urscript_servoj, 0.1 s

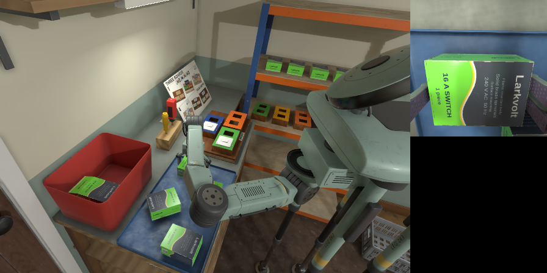R joints -31 99 81 116 78 94 22, 606 -205 35, 0 0 -100, -95 32 -1, 120. Torso joints 619. Base. Camera 588 548 788, -3 -80 -60, -100 -1 6
servoj([-0.5364, 1.7202, 1.4103, 2.0285, 1.3699, 1.6434, 0.3884])
rq_move(0)
set_torso([0.619])
set_base([0.000, 0.000, 0.0000])

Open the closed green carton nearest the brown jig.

servoj([-0.5326, 1.7701, 1.3543, 1.9901, 1.3034, 1.6795, 0.3275])
